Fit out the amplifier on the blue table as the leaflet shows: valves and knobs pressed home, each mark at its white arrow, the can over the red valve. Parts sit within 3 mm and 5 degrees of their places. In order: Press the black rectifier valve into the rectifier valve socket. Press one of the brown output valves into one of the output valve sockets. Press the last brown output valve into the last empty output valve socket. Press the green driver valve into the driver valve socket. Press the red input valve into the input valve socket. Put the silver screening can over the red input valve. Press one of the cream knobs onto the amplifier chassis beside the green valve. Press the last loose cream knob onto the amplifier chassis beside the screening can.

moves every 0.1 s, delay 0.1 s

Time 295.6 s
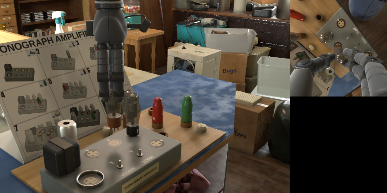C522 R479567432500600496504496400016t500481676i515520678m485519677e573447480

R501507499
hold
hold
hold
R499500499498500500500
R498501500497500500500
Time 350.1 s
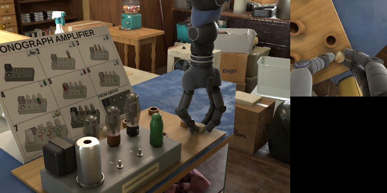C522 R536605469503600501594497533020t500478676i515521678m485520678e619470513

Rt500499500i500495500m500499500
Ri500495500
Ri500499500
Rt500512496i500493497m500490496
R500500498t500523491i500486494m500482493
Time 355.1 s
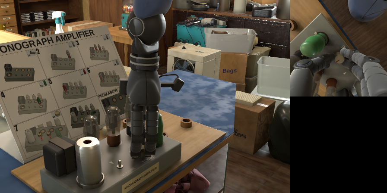C522 R495593418495600495511496401012t500481676i515513676m485518678e572467491

Rt500527486i500482491m500476490
R500500498
Rt500527487
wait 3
R500499498
R500498498
hold
hold
Rt500514494i500491496m500487495
Rt500500499i500499500m500499500
Rt500499500i500501500m500501500
Rt500498500i500502500m500503500
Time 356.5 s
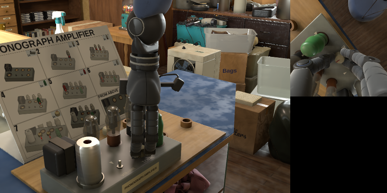C522 R495593418496600495511496401016t500479675i515514677m485520678e572467491

Rt500497500i500504500m500504500
R500499498
Rt500498500i500503500
Rt500501500
R501495499t500501500
R501488498t500500501i500504501m500501500
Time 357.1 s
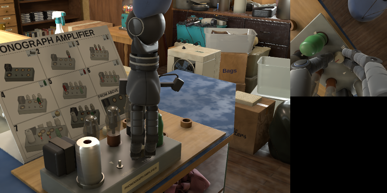C522 R495592418496600495511496401022t500477675i515518677m485524678e572467491

R500477498
R500464499t500498501i500504501
R500453500i500503500e514473496
R498447501t500498500e515469493
R493450510500500499500i500502500e515474495
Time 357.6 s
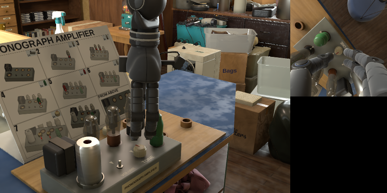C522 R495575418495600495511496401026t500475676i515523678m485524678e579455489

R487460525500501498500e514483498
R481475537500503498500e509492501
R476492543500504499500e502502502
R474502544501504499500e497507503
R475506545501503500500e495509502
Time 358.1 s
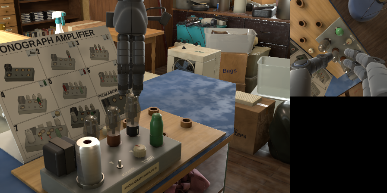C522 R487561433497600495507495400028t500474676i515524678m485524678e583450489

R477506545501503500500e495509502
R478508546501504500500e493510502
R480514542502504500500
R483524535502503500500
R488535525
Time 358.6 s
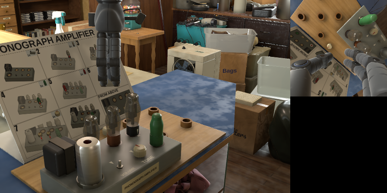C522 R474567460499600495500495400028t500474676i515524678m485524678e578457490

R493542515501501500500
R497544506e487526504
R499543501501500500500
R500536498
R500525497
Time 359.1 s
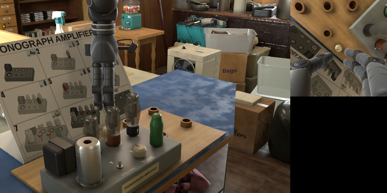C522 R471587467500600495499495400028t500474676i515524678m485524678e574467492

R501513498
R501504498
hold
hold
hold
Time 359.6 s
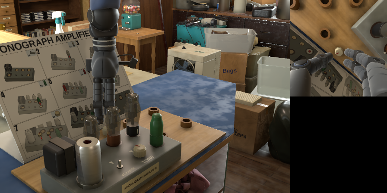C522 R471595467499600496499496400028t500474676i515524678m485524678e572472493

R500503499t500497500i500503500m500503500
R501509498
R501516498t500498500m500502500
R500518499
R500516499
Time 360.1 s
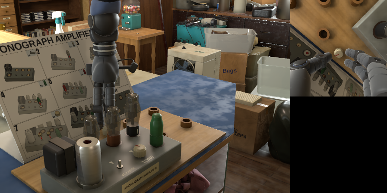C522 R471600467500600496499496400033t500472676i515527678m485527678e571476494

R501511498e495506499
R501504498e496502498
Re498502499
hold
hold
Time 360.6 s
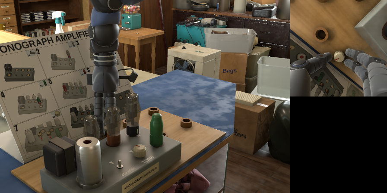C522 R471605466500600496499496400033t500472676i515527678m485527678e570477494

hold
hold
Rt500504500i500496500m500495500
hold
Rt500504500m500495500
Rt500504501i500496501m500495500
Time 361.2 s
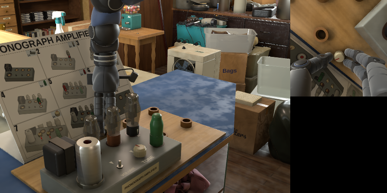C522 R471605466499600496499496400025t500475676i515524678m485522678e571477494

Rt500504501i500496501m500495500
Rt500505500i500496500m500495500
Rt500506500i500494500m500494500
Rt500501499i500494499m500499499
Rt500502499i500499500m500498499
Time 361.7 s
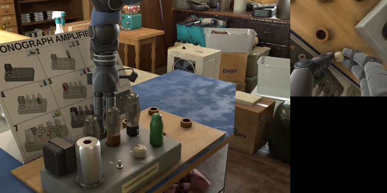C522 R471604467499600496499496400017t500479678i515519679m485518679e571477494

Rt500513495i500492497m500490496
Rt500525489i500484493m500481493
Rt500532484i500477489m500475489
R500495499t500529485
R500489499i500477490m500475489
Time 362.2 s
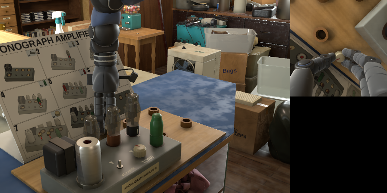C522 R471604467499600496499496400012t500483675i515517677m485517678e571477494

R500479499
R500467498
R499456498
R499449498
R500448495e504472490
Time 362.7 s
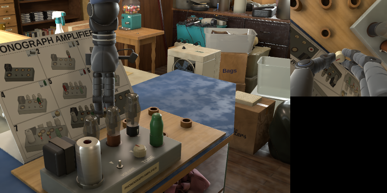C522 R471586466499600496499496400012t500483675i515517677m485517678e574467492

R500448490e503471488
R503455480501498499500e502475488
R508466467500494499500e500481489
R511478456500492499500e498486490
R512488450500491500500e495491491
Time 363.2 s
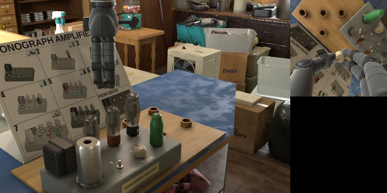C522 R473565453499600496506496400012t500483675i515517677m485517678e576454486

R512496448500491500500
R512499450500491499500
R512500450499491499500
R512499448499492500500e488498489
R512502448499491500500e486497487
